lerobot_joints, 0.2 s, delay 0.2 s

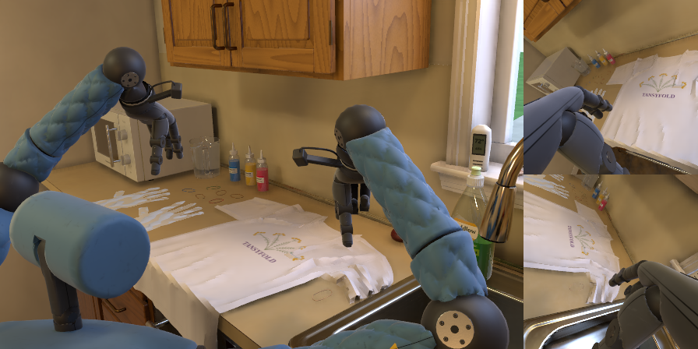R joints 44 117 23 108 119 -94 26, 381 -410 1148, 0 0 -100, 100 0 0, 71, tips 17 -13 122, 29 105 124, 6 44 75, -13 40 67. L joints 152 -7 -64 53 82 -115 60, 496 -51 1238, 0 0 -100, -100 0 0, 96, tips 17 13 122, 29 -106 123, 6 -107 125, -18 -107 121. Torso joints 159. Camera -446 -391 1499, 94 14 -29, 14 -99 -5
{"right_j1.pos": 44.5, "right_j2.pos": 116.8, "right_j3.pos": 23.5, "right_j4.pos": 107.8, "right_j5.pos": 119.2, "right_j6.pos": -93.9, "right_j7.pos": 26.2, "right_grip.pos": 74, "right_thumb_x.pos": 16.8, "right_thumb_y.pos": -13.0, "right_thumb_z.pos": 121.8, "right_index_x.pos": 29.0, "right_index_y.pos": 104.9, "right_index_z.pos": 123.5, "right_middle_x.pos": 5.6, "right_middle_y.pos": 43.7, "right_middle_z.pos": 74.8, "right_ring_x.pos": -13.1, "right_ring_y.pos": 40.3, "right_ring_z.pos": 66.6, "left_j1.pos": 152.1, "left_j2.pos": -6.6, "left_j3.pos": -63.7, "left_j4.pos": 52.9, "left_j5.pos": 81.7, "left_j6.pos": -115.4, "left_j7.pos": 59.9, "left_grip.pos": 100, "left_thumb_x.pos": 16.9, "left_thumb_y.pos": 12.6, "left_thumb_z.pos": 122.0, "left_index_x.pos": 29.1, "left_index_y.pos": -106.0, "left_index_z.pos": 123.5, "left_middle_x.pos": 5.6, "left_middle_y.pos": -106.9, "left_middle_z.pos": 124.6, "left_ring_x.pos": -18.0, "left_ring_y.pos": -107.0, "left_ring_z.pos": 121.0, "t1.pos": 159.3}

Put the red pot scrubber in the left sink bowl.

{"right_j1.pos": 49.9, "right_j2.pos": 113.7, "right_j3.pos": 17.0, "right_j4.pos": 108.0, "right_j5.pos": 116.6, "right_j6.pos": -93.3, "right_j7.pos": 25.9, "right_grip.pos": 74, "right_thumb_x.pos": 16.8, "right_thumb_y.pos": -12.7, "right_thumb_z.pos": 121.9, "right_index_x.pos": 29.1, "right_index_y.pos": 105.0, "right_index_z.pos": 123.5, "right_middle_x.pos": 5.6, "right_middle_y.pos": 43.7, "right_middle_z.pos": 74.6, "right_ring_x.pos": -13.1, "right_ring_y.pos": 40.3, "right_ring_z.pos": 66.4, "left_j1.pos": 151.8, "left_j2.pos": -6.5, "left_j3.pos": -63.8, "left_j4.pos": 53.3, "left_j5.pos": 81.7, "left_j6.pos": -115.4, "left_j7.pos": 60.1, "left_grip.pos": 100, "left_thumb_x.pos": 16.9, "left_thumb_y.pos": 12.6, "left_thumb_z.pos": 122.0, "left_index_x.pos": 29.1, "left_index_y.pos": -106.0, "left_index_z.pos": 123.5, "left_middle_x.pos": 5.6, "left_middle_y.pos": -106.9, "left_middle_z.pos": 124.6, "left_ring_x.pos": -18.0, "left_ring_y.pos": -107.0, "left_ring_z.pos": 121.0, "t1.pos": 160.6}
